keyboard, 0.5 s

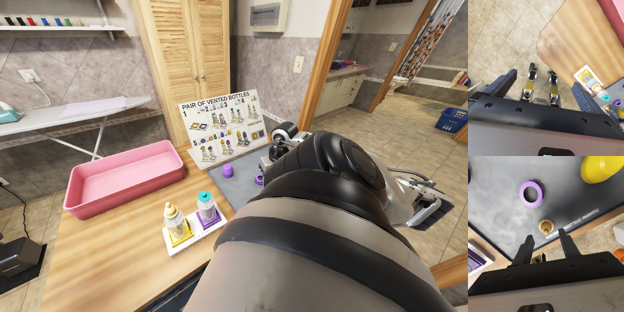R 143 438 385, 0 100 0, 97 1 23, 49. L -341 201 40, 0 100 0, 45 0 89, 110. Base. Head -63 39. Camera 505, 0 62 78, 100 0 0

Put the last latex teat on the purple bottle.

R> f34
